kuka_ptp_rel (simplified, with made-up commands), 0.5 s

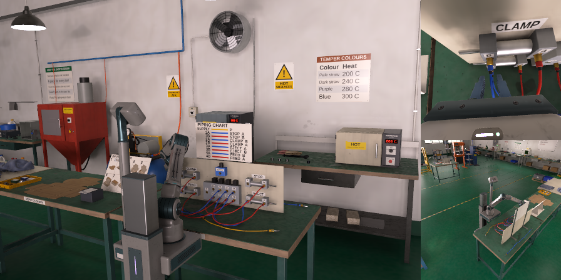R joints -12 33 36 88 -52 51 70, 607 329 999, 50 0 -87, 0 -100 0, 26. Torso joints 455. Base. Camera -1317 -1061 1625, 85 50 -16, 50 -87 -3

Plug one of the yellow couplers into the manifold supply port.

PTP_REL {A1 2.21, A2 -6.04, A3 2.07, A4 0.85, A5 5.15, A6 3.62, A7 -3.26}
SET_base({forward 0.1, left 0.0, turn_left -0.05})
